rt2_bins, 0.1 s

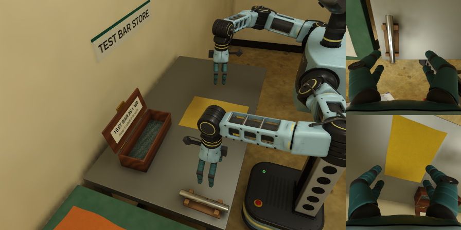R 447 14 219, 1 0 -100, -28 96 0, 89, tips 19 -52 131, 19 53 132, -19 53 132, -19 -53 132. L 346 494 159, -1 -1 -100, 0 -100 1, 89, tips 19 52 131, 19 -53 131, -19 -53 131, -19 53 131. Base. Camera 222 992 849, 33 -68 -66, -92 -39 -7

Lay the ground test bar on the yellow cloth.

0 117 116 115 128 128 159 98 128 130 128 128 125 128 128 125 128 128 131 128 129 136 118 129 128 128 98 128 126 128 128 130 128 128 130 128 128 126 128 128 128 128
